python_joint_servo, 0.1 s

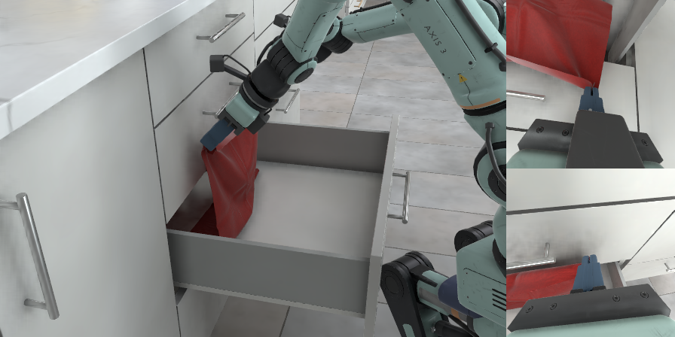R joints -35 66 -27 41 37 18 127, 648 161 635, 68 47 -56, 65 -74 16, 2. L joints 17 9 8 116 -102 35 -66, 412 396 635, 48 48 -73, -71 71 0, 2. Torso joints 32. Camera -431 761 1075, 77 -41 -48, -49 -87 -3
right.servo_j([-0.609, 1.156, -0.463, 0.716, 0.642, 0.318, 2.212])
right.gripper.move(0.002)
left.servo_j([0.302, 0.158, 0.145, 2.027, -1.785, 0.604, -1.145])
left.gripper.move(0.002)
torso.move(0.032)

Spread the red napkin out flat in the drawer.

right.servo_j([-0.561, 1.247, -0.403, 0.607, 0.657, 0.257, 2.157])
right.gripper.move(0.000)
left.servo_j([0.317, 0.225, 0.130, 2.001, -1.930, 0.610, -1.018])
left.gripper.move(0.000)
